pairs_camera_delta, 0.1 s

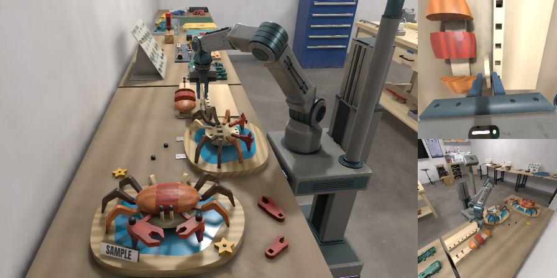R -29 -189 1354, -2 82 57, 99 -7 13, 20. Base. Camera 593, 0 -86 -50

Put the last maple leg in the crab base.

position x=+0 y=+10 z=+7 rotation rx=+0.5 ry=+0.4 rz=+0.2 | base forward=+0 left=+0 turn_left=+0.0
